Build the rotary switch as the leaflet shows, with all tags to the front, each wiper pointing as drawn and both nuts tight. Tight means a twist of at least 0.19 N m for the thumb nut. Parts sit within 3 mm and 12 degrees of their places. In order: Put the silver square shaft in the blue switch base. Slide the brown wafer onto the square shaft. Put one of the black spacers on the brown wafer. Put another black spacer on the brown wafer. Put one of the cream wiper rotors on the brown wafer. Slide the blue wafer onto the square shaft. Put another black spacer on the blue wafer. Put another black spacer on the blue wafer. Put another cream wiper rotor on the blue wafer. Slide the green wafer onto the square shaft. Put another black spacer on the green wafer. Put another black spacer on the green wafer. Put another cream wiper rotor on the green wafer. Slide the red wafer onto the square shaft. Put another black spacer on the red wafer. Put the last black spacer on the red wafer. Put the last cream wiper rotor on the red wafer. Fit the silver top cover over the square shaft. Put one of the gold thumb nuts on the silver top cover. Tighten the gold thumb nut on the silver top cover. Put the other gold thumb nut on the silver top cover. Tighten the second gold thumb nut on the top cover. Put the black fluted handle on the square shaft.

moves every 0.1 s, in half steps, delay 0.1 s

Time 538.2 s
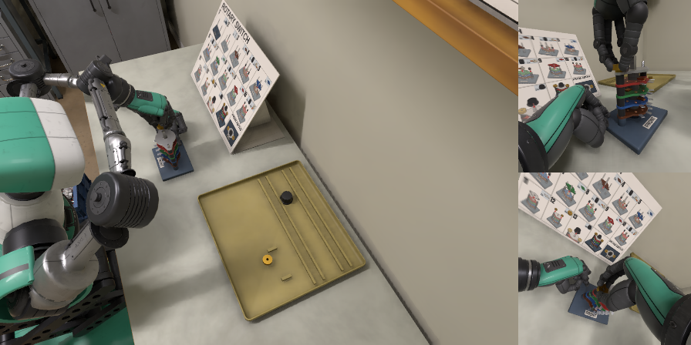C555 R435671411500600500595500532008t516535624i524556624m505559626r490543555l477542551e444629323 L442697416540567437414551499000t521456580i517449625m506457574r490460567l478461560e321676464

hold
Ri497492497
hold
Rt501521492
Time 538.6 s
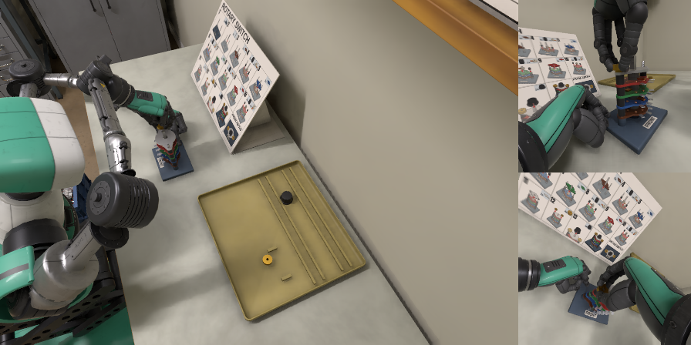C555 R435671411500600500595500532007t516535624i523556624m505559626r490543555l477542551e444629323 L442697416540566437414551499000t521456580i517449625m506457574r490460567l478461560e321676464

hold
Ri499492497 L501520499
Li500505498
hold
hold
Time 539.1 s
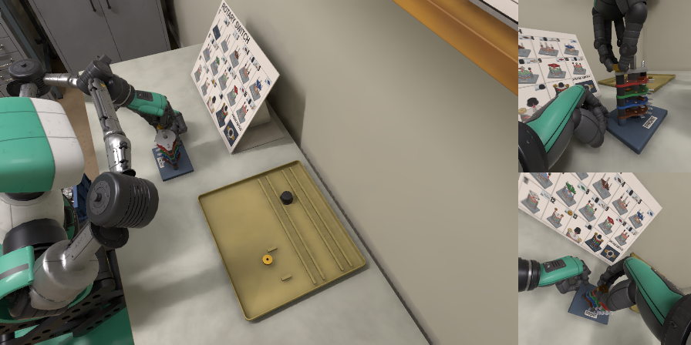C555 R435671411500600500595500532007t517535624i524555624m505559626r490543555l477542551e444629323 L442697416540566437414551499000t521456580i517449625m506457574r490460567l478461560e321676464

R504504501t500510497i499496499m500494498
Rt499500500i500501500m500501500
Rt500499500i500502500m500502500
Rt500499500i499502500m500502500r500500501
Rt500499500i499502500m500502500
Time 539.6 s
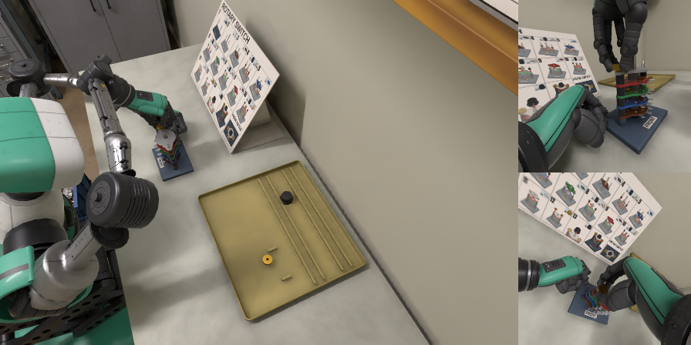C555 R436671411500600500595500532012t517532624i525557625m505560626r490543555l477542551e444629323 L442697416540566437414551499000t521456580i517449625m506457574r490460567l478461560e321676464

Rt500498500i500503500m500504500l500500501
Rt499493499i500509500m501509499r500498504l500499504
Rt499495499r500499505l501497505
Rt498496500i499507501r500499505l502498506
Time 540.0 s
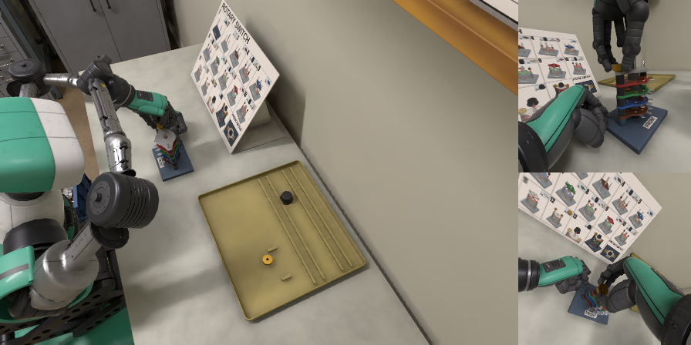C555 R436671411500600500595500532020t517529624i524562625m505565626r490542557l477541552e445629323 L442697416540566437414551499000t521456580i517449625m506457574r490460567l478461560e321676464

Rm500501500r500499506l501499505
hold
Rr500500502 L501518499
R501500501500498500500r500500502l500500501
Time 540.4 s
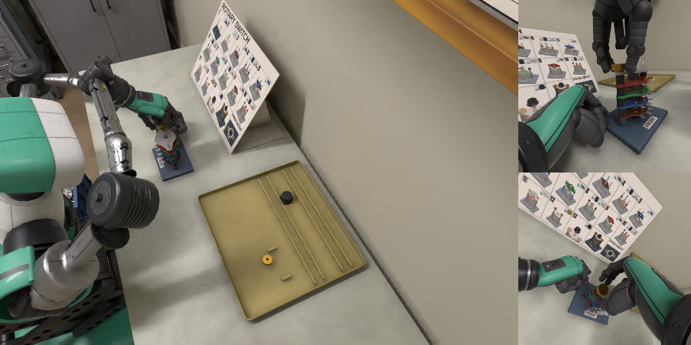C555 R436671410500600500595500532030t515524624i523569626m506570625r490540564l478539558e445629323 L442697416540566437414551499000t521456580i517449625m506457574r490460567l478461560e321676464

R501500501500492500500r500500501
R504500501500486500500
R504502501499480501500
R501502501499474501500 Li500504498
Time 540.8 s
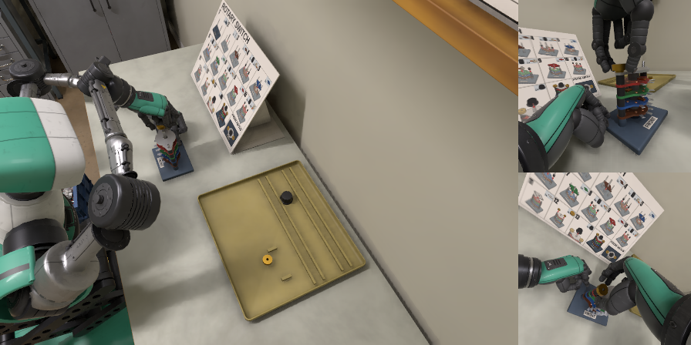C555 R436671410500600500593500537030t515524624i523569626m506570625r490540566l478539559e446630322 L442697416540567437414551499000t521456580i517450625m506457574r490460567l478461560e321676464

R501502501500470500500
R501502501500468500500
R501502501500466500500 Li500503499
R501502501501466501500
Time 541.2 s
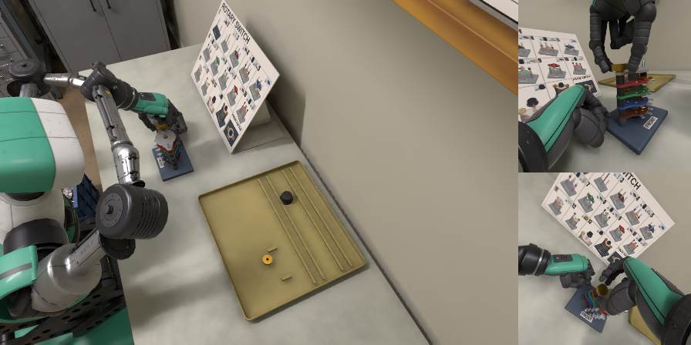C555 R436671410500600500583500555030t515524624i523569626m506570625r490540566l478539559e449632319 L442697416540567437414551499000t521456580i517450625m506457574r490460567l478461560e321676464

R501500501501468501500e518512478
R501502501500468500500e515512481
R503500503500468500500e517516483
R504504501499470501500e517522485
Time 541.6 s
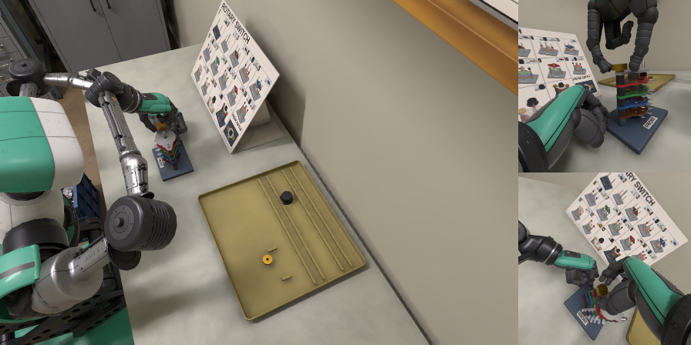C555 R436671410501600500568499573030t515524624i523569626m506570625r490540566l478539559e453635314 L442697416540567437414551499000t521456580i517449625m506457574r490460567l478461560e321676464

R503502500499472501500e514516486 L501520499
R501504501500478500500
R501500501501486501500
R501504501501492501500 L501518499
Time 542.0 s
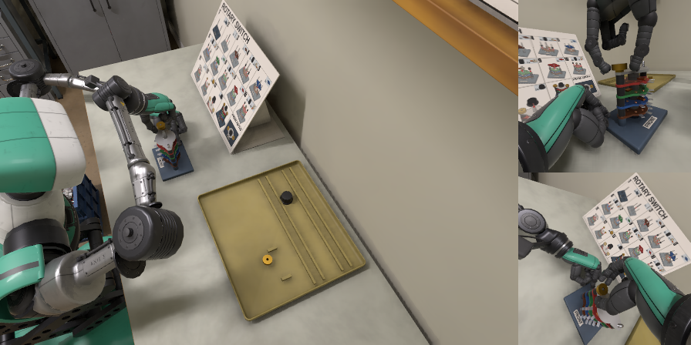C555 R436671410501600500552500585030t515524624i523569626m506570625r490540566l478539559e456638312 L442697416540567437414551499000t521456580i517449625m506457574r490460567l478461560e321676464

L501518499i500504498
hold
hold
R504500501t500503500i500495500m500497500
R507500501t500505500i500494500m500496500
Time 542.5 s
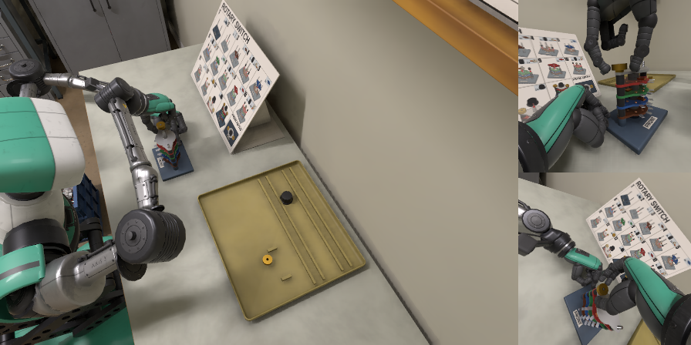C555 R436671410500600501549499587030t515524624i523569626m506570625r490540566l478539559e457639311 L442697416540567437414551499000t521456580i517449625m506457574r490460567l478461560e321676464

Rt500505500i500494499m501496500
Rt500502500i500493499m501496500
Rt499500500i500494500m500496501
Ri500501500m500496500
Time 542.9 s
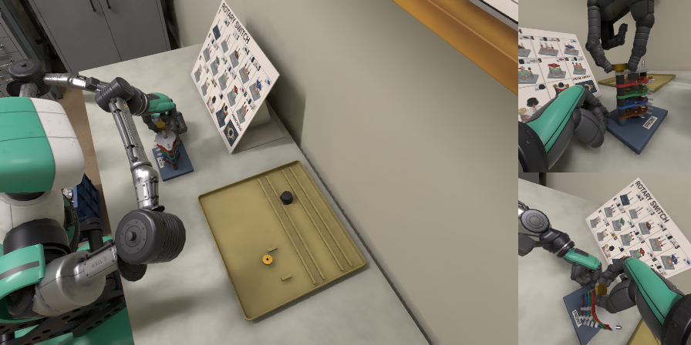C555 R436671410500600501549499587021t516527625i524562625m507564625r490540566l478539559e457639311 L442697416540567437414551499000t521456580i517449625m506457574r490460567l478461560e321676464

Ri500501500m500495500
Rm500494500
Rt499503500i500499500m500499500
R501502501t499508498i499495499m500498499r500500499l501500499
Rt499510498i499494499m500498498r500500497l501500498
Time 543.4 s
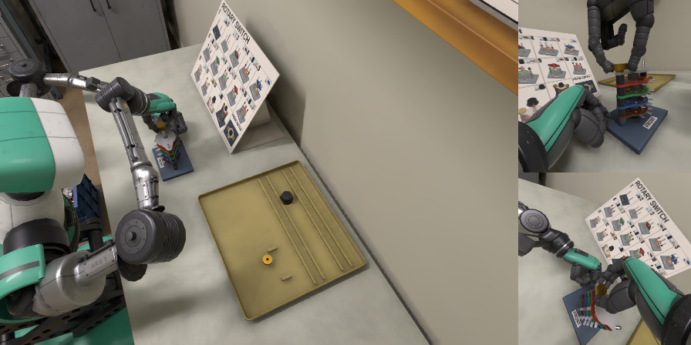C555 R436671410500600501549499587020t516527625i524563626m506560626r490540566l478539559e457639311 L442697416540567437414551499000t521456580i517449625m506457574r490460567l478461560e321676464

R501502501499502501500t500510497m500496498l501500497
R501502501499508501500t500509498i499495499r500500497
R503502503500516500500t500510497i499494498m500496498r500500497l500500498
R503502503499520499500m499495498r500500497l500500498
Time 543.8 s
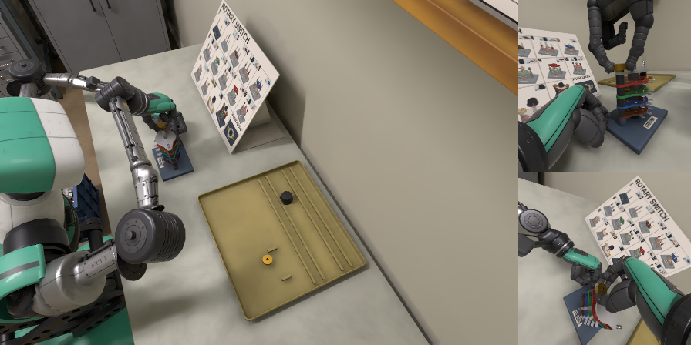C555 R436671410499600500551500586014t516531624i524561626m507559625r490540563l479539557e457639311 L442697416540567437414551499000t521456580i517449625m506457574r490460567l478461560e321676464

R500502503499522499500t501512497i499493498r500500497l500500498
R503502503500522500500i499494498r500500497l500501498
R503502503500520500500
R503502500500520500500t504512497m500495498r500501498l500501498
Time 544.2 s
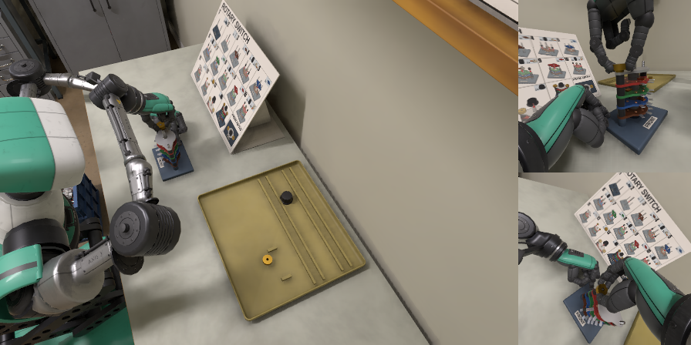C555 R436671410500600500564500577013t514531624i523559625m506559625r490540559l479540554e454637313 L442697416540567437414551499000t521456580i517449625m506457574r490460567l478461560e321676464

R501500501500522500500t504513496r500501498l500501498
R503500503499522501500t505514496i499494498m500493497
R502500504499520501500t506516495i499493497r500501499l500501498
R503500503500512500500t506517495m500492497
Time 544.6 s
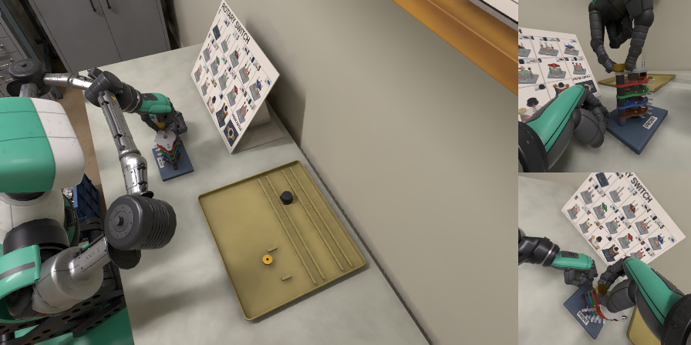C555 R436671410500600500574500567013t513532624i524559625m506559625r490541557l479541552e452635316 L442697416540567437414551499000t521456580i517449625m506457574r490460567l478461560e321676464

Rt507517495r499501499
R503500503500502500500i498493498r499501499
hold
hold
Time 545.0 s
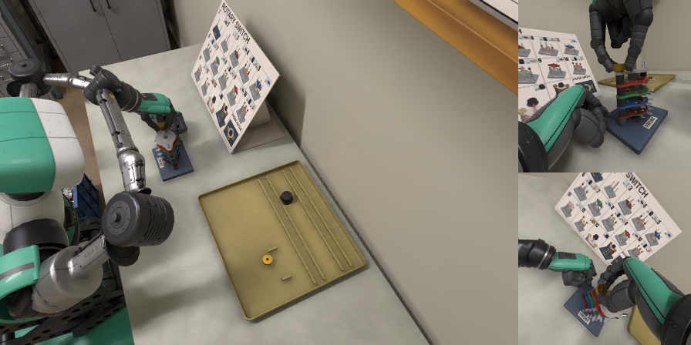C555 R436671410500600500578500563012t513532624i524559625m506558625r490542556l478542551e451634317 L442697416540567437414551499000t521456580i517449625m506457574r490460567l478461560e321676464

Rt508517495r500501500
hold
hold
Rt509517495
hold
hold
hold
Rt510518494
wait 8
R502500504500508500500e492490503
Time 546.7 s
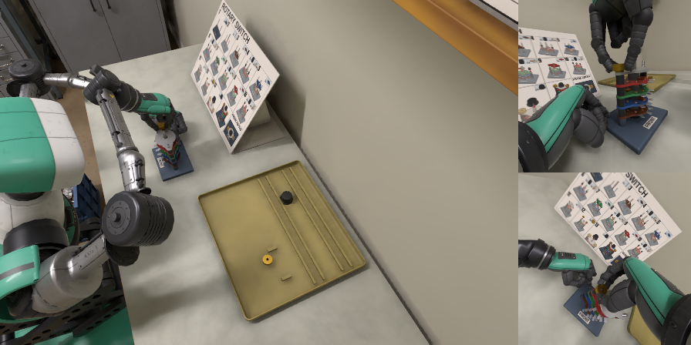C555 R436671410500600500578500562012t514531624i524559625m506558625r490543556l478542551e451634317 L442697416540567437414551499000t521456580i517449625m506457574r490460567l478461560e321676464

R501500501500516500500e486486506
R501500501500520500500
R503500503500520500500
R503500503500520500500
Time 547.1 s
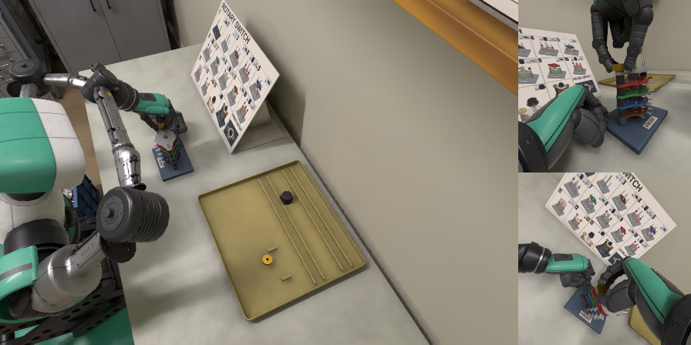C555 R436671410500600500584500554012t514532624i524559625m506558625r490543556l478542551e450632318 L442697416540566437414551499000t521456580i517449625m506457574r490460567l478461560e321677464

R502500504500520500500
R502500504500522500500
R502500504500522500500
R502500504500520500500 Li500503499
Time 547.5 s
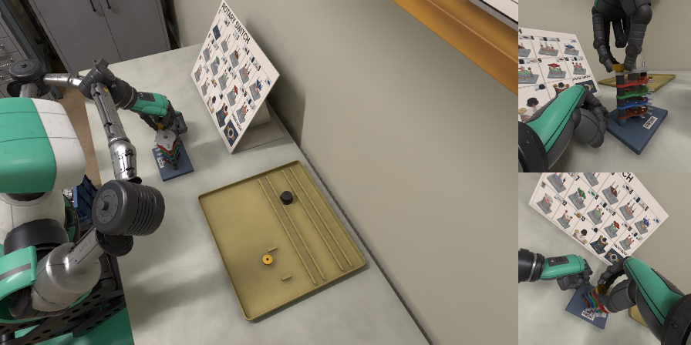C555 R436671410500600500591500542012t512532624i524559625m506558625r490543556l478542551e447631320 L442697416540567437414551499000t521456580i517449625m506457574r490460567l478461560e321676464

R503500506499518501500
R504500504499514501500
hold
R503500503
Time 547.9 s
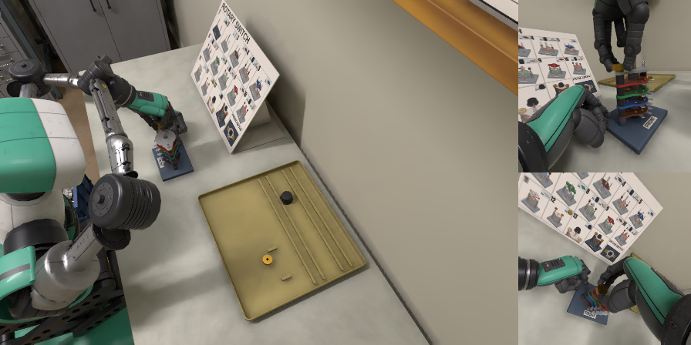C555 R436671410500600500595500533012t511532624i524558625m507559625r490543556l478542551e445630323 L442697416540567437414551499000t521456580i517449625m506457574r490460567l478461560e321676464

hold
hold
Rt513517495i498492497m499491496
hold
hold
Li500504498
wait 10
Rt512516495i498493497m499493496
Rt505507498i499497499m500497498
Rt500499500i500501500m500501500
hold
Rt501498500i500502500m500502500
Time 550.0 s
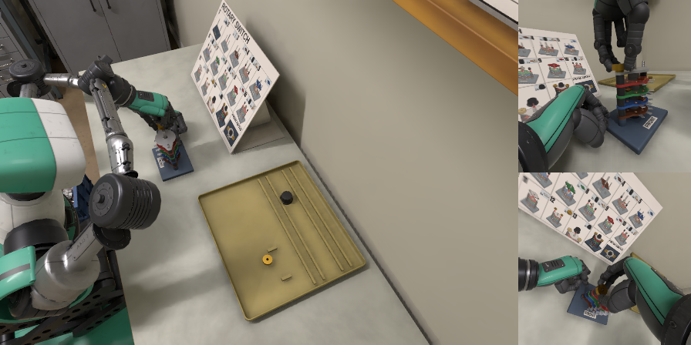C555 R436671410500600500595500532013t510531624i524559625m506559625r490543556l478542551e445630323 L442697416540567437414551499000t521456580i517449625m506457574r490460567l478461560e321676464

Rt502498500i500502500m500502500
Rt502497500i500504500m500504500
Rt503491500i500511500m500510500r500498503l500499504
Rt503491500i500511500m500511500r500497504l500499503
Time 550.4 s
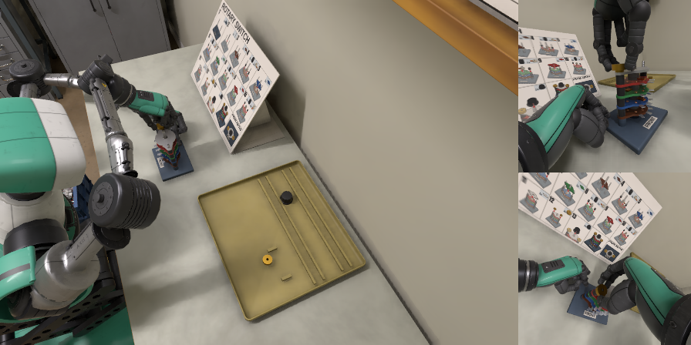C555 R436670410500600500595500532019t511527624i524562625m506562625r490543556l478542551e445630323 L442697416540567437414551499000t521456580i517449625m506457574r490460567l478461560e321676464

Rt503495500i500508500r500499505l501498506
Rr500499503l500499503
Rt501501500r500500502
Rr500500502l500500502
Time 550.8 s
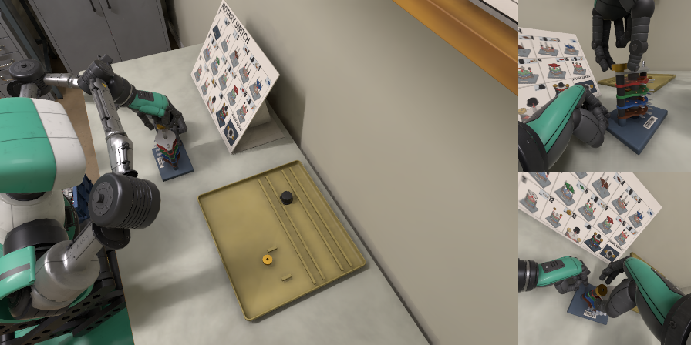C555 R436670410500600500595500532037t514520624i524572625m506572625r490541561l479540556e445630323 L442697416540567437414551499000t521456580i517449625m506457574r490460567l478461560e321676464

Rr500500502
Rr500500502
R501490501r500500502l500500502
R503472500r500500502 L500518500
R507458498r500500502e490484493 L499516501
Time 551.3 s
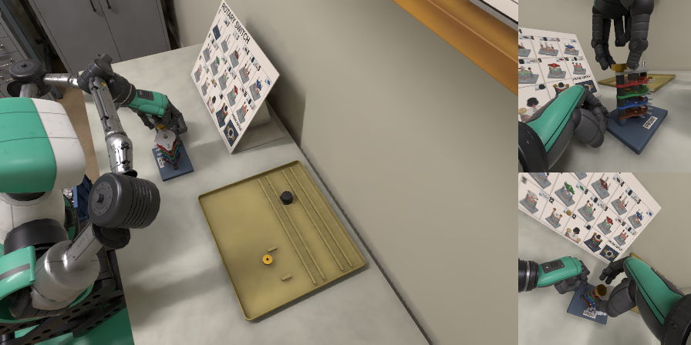C555 R436669410500600500595500532037t515521624i524572625m506573625r490541564l478540559e445630323 L442697416540567437414551499000t521456580i517449625m506457574r490460567l478461560e321676464

R513456493e490482488 L501514501
R529466472 L500512503
R548484449500498500500l501499500 L500510503
R562494432500496500500 L500506503
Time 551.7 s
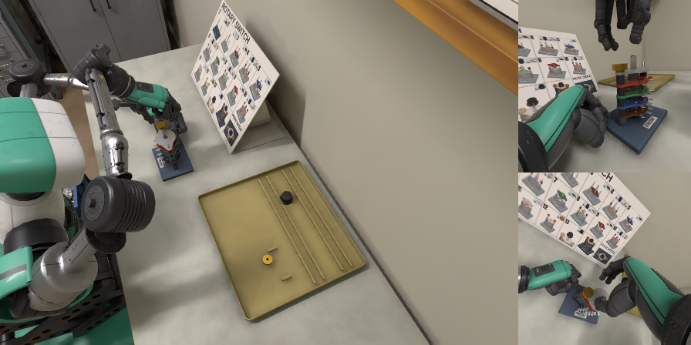C555 R440661406500600500595500532037t515521624i524572625m506573625r490541566l478540559e444627320 L442697416539567437413550499000t521456580i517449625m506457574r490460567l478461560e321676464

R563498428 L502504504
R562498429499498499500e529514420 L499500504
R561500431499498499500e524514420 Li500502499
R558504431499498499500e521520420 L499498501
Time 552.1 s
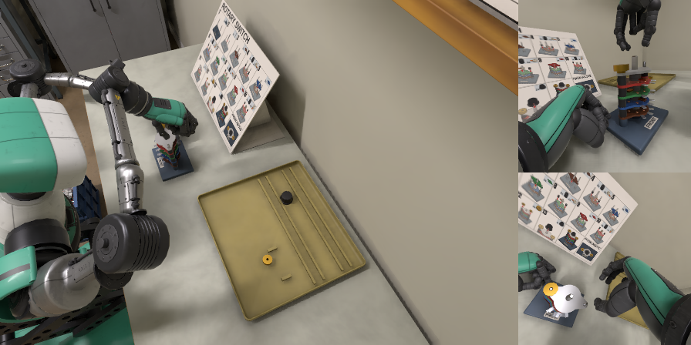C555 R455660390501600500594499534037t515521624i524572625m506573625r490540566l479539559e453631300 L442697417539567437413549499000t521456580i517453624m506457574r490460567l478461560e320676464

R558510431500498500500e518528423 L500496500
R558516431500498500500e515532423 L500496500
R559518429500498500500e511534425
R558518428e508534425
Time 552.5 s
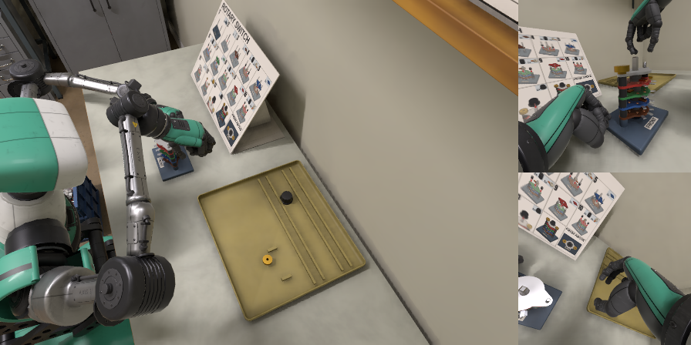C555 R465663377501600501593499536037t515521624i524572625m506573625r490540566l479539559e456635288 L442696417538567437413549499000t521456580i518455624m506457574r490460567l478461560e320676464

R558524428499498499500e504540426
R559526429499498499500e498540429
R562534432499498501500e496546432
R562532432500498500500e491544434
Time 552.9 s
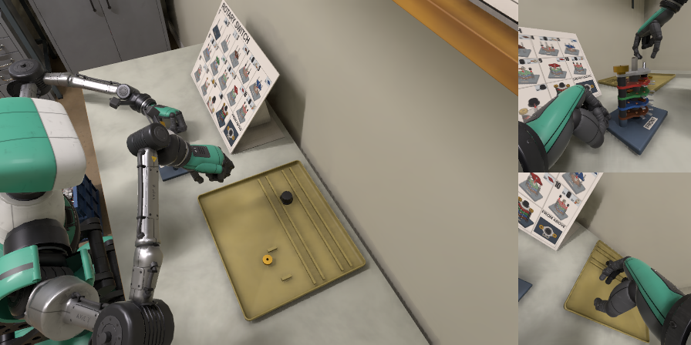C555 R478668362501600500593499537037t515521624i524572625m506573625r490540566l479539559e456643272 L442696417538567437413549499000t521456580i518455624m506457574r490460567l478461560e320676464

R556536429e487546435
R555534428499498499500e482540438
R556534429500498500500
R558528434
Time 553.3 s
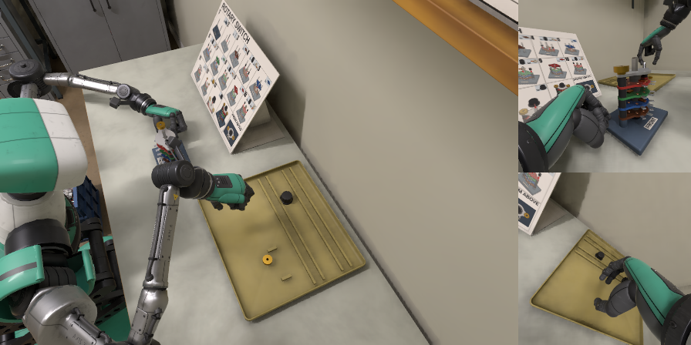C555 R490675348501600500592499539037t515521624i524572625m506573625r490540566l479539559e454652259 L442696417538567437413549499000t521456580i518455624m506457574r490460567l478461560e320677464

R556530432500498500500
R556530432
R556530432
R554530438
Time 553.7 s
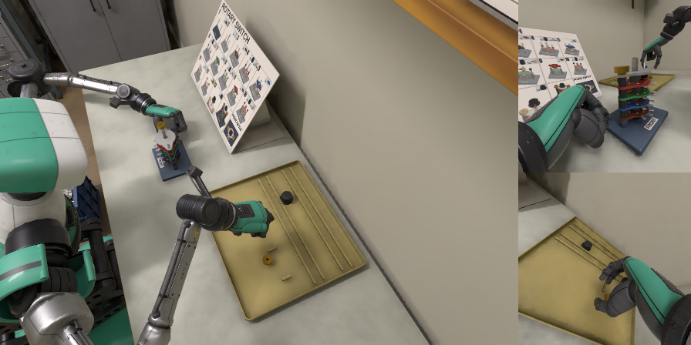C555 R503682332501600501592499540037t515521624i524572625m506573625r490540566l479539559e448662247 L442696417538567437413549499000t521456580i518455624m506457574r490460567l478461560e320676464

R547530448
R534522461
R525516474
R514508486
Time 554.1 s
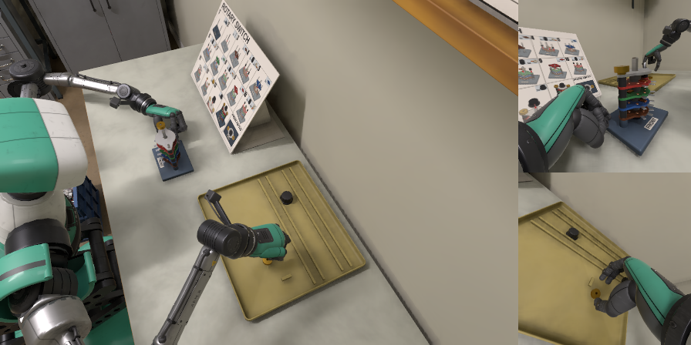C555 R511686324501600501592499540037t515521624i524572625m506573625r490540566l479539559e446665244 L442696417538567437413549499000t521456580i518455624m506457574r490460567l478461560e320676464

hold
hold
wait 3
R497498500
hold
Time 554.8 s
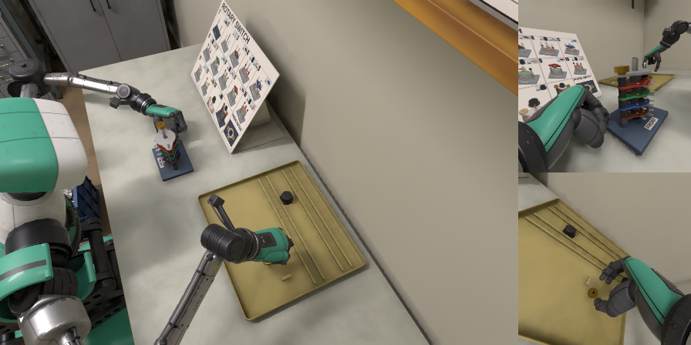C555 R512687322501600501592499540037t515521624i524572625m506573625r490540566l479539559e446666244 L442696417538567437413549499000t521456580i518455624m506457574r490460567l478461560e320676464

hold
R500498500
Re497492497
hold
hold
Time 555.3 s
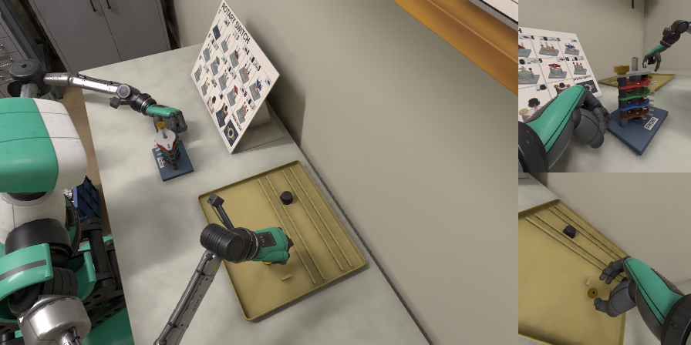C555 R512687322501600501592499540037t515521624i524572625m506573625r490540566l479539559e446666244 L442696417538567437413549499000t521456580i518455624m506457574r490460567l478461560e320676464

hold
Rt500499501i499503501m500498499
Rt500490502i498512502m499487492
Rt500479501i496524501m499473473
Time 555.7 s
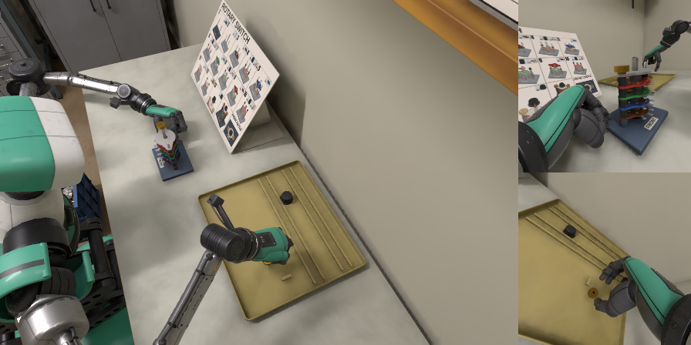C555 R512687323501600501592499540037t515521624i524573625m506572625r490540566l479539559e445665244 L442697417538567437413549499000t521456580i518455624m506457574r490460567l478461560e321675464

Rt500472499i495528498m500474462
Rt501476497i494521496m501486463
Ri495511497m501498478
Rm501500489
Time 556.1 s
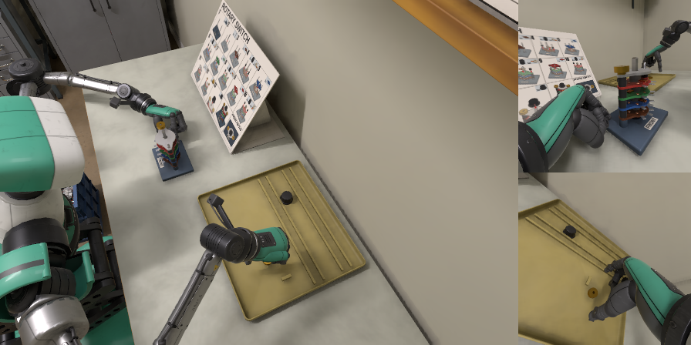C555 R512687322501600501592499540065t515493625i518602625m505544587r490540566l479539559e445665244 L442696417538567437413549499000t521456580i518455624m506457574r490460567l478461560e321675464

Rm500499494
hold
Rt500506502i500498501
R500504500t500512502i500493502
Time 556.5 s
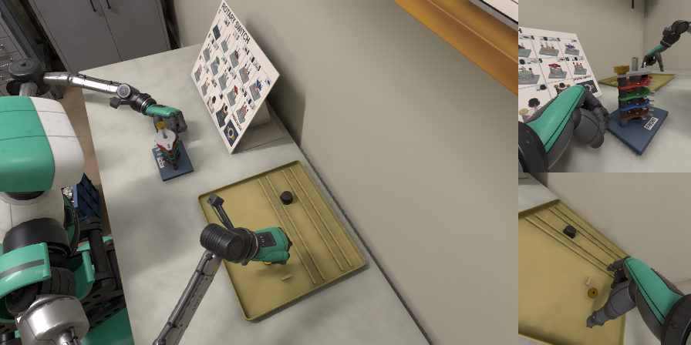C555 R512687322501600501592499540072t515488623i515606624m506544575r490540566l479539559e445665244 L442696417538567437413549499000t521456580i518455624m506457574r490460567l478461560e320675464

R501512499t500516501i500489502
R501516499i500488501
R501518499t500508499i500493499
R500518500t500509500
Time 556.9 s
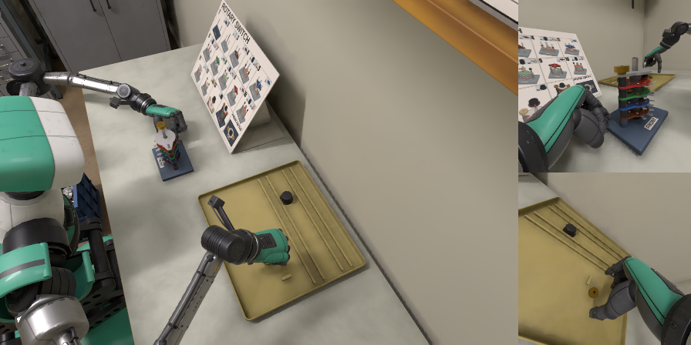C555 R512689322501600501592499540050t516503625i515593627m506543574r490540566l479539559e445666243 L442696417538567437413549499000t521456580i518455624m506457574r490460567l478461560e321675464

R500518500t500513500i500495499
R501518501t500513500i500490500
R500520500t500511500i500488500
R500520500t500508500i500489500
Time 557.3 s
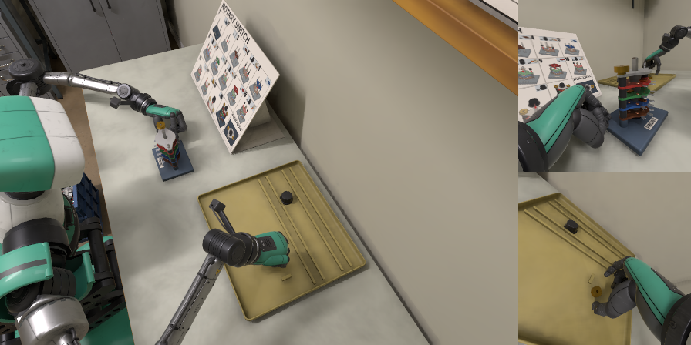C555 R512693322501600501592499540034t515516625i515585626m506543574r490540566l479539559e445667243 L442696417538567437413549499000t521456580i518455624m506457574r490460567l478461560e321675464

R500518500t500501500i500489500
R500512500t500501500i500495500
R500508497t500502500i500495500
R499506499t500505499i500496499
